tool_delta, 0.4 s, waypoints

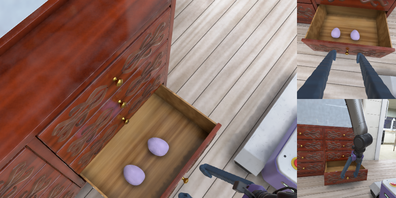R 165 1078 175, -40 87 30, 64 3 77, 100. Camera 1276, 0 91 42, 100 0 0

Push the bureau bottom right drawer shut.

R485501529498501499500
